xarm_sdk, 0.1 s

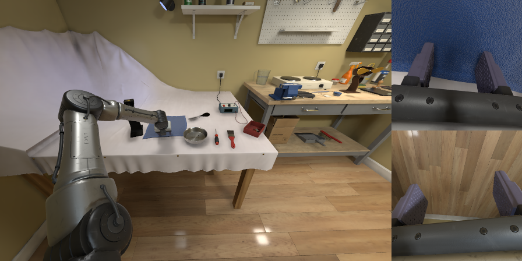R 561 -193 235, 0 0 -100, 0 -100 0, 94. L 240 818 23, 11 53 -84, 98 -19 0, 60. Base. Head 70 34. Camera 190 84 510, 28 78 -56, 94 -34 0
right.set_servo_cartesian([560.7, -193.3, 235.1, -179.9, 0.0, 0.0])
right.set_gripper_position(850)
left.set_servo_cartesian([240.4, 817.6, 23.2, 179.8, -33.0, 79.1])
left.set_gripper_position(539)
base.move(0.0, 0.0, 0.0)
head.move(70.0, 34.0)

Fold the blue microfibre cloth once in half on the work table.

right.set_servo_cartesian([560.4, -194.0, 235.0, -180.0, 0.0, 0.0])
left.set_servo_cartesian([228.8, 783.0, 21.5, 179.7, -30.0, 79.1])
base.move(0.1, 0.0, 0.0)
